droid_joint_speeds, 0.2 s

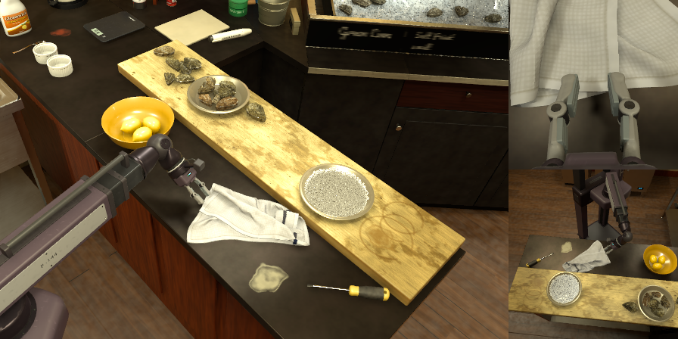R joints 32 36 46 -46 -85 -95, 467 -427 7, -30 -65 -70, -91 42 0, 24. Torso joints 643. Camera -454 -525 1093, 69 -3 -72, 2 -100 6

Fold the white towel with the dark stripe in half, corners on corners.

[0.00, 0.000, 0.000, 0.00, 0.00, 0.00, 0.65, -0.009]
